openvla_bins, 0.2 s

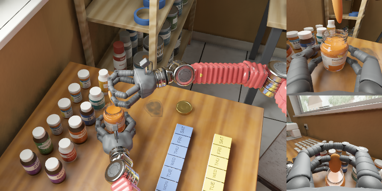R -108 -13 933, -96 25 -14, -28 -73 63, 0, tips 19 -8 130, 18 3 130, -18 21 129, -18 -18 130. L -96 85 1034, -16 -58 80, 99 -13 10, 63, tips 18 39 146, 18 -39 147, -18 -38 146, -18 38 146. Camera 885, 0 -65 -76

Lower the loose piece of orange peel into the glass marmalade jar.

128 129 129 128 128 128 1 128 128 128 128 128 128 128 128 128 128 128 128 128 128 128 128 128 128 96 128 128 128 128 128 127 128 128 129 128 128 128
